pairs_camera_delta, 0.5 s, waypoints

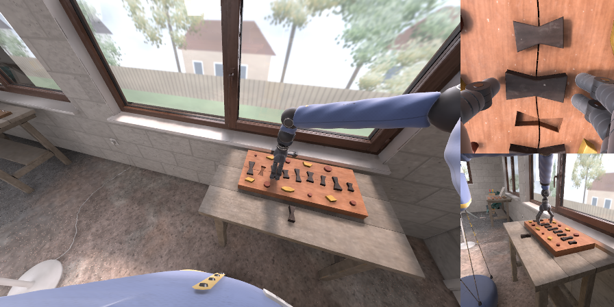R 271 96 922, 0 71 71, -28 68 -68, 97, tips 0 -61 177, 15 59 178, -15 59 178. Base. Camera 794, 0 -71 -71

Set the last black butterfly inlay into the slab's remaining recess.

position x=+33 y=+109 z=-130 rotation rx=+0.0 ry=+0.8 rz=+0.8 grip=+3 thumb thumb_x=+0 thumb_y=-1 thumb_z=+0 index index_x=+0 index_y=+1 index_z=+0 middle middle_x=+0 middle_y=+1 middle_z=+0 | base forward=+0 left=+0 turn_left=+0.0
